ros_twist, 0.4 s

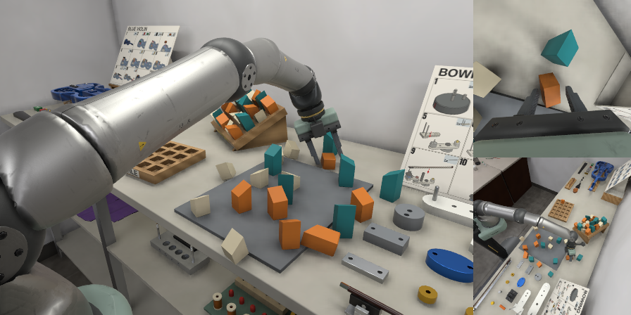R 419 -666 31, -19 -33 -93, -45 -81 38, 54. Base. Camera -256 -128 406, 85 -34 -41, -38 -92 -4

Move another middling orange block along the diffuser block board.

twist: {linear: {x: 0.000, y: 0.001, z: 0.010}, angular: {x: 0.01, y: -0.01, z: 0.00}}
gripper: {position: 0.025}
cmd_vel: {linear: {x: 0.000, y: 0.000}, angular: {z: 0.000}}
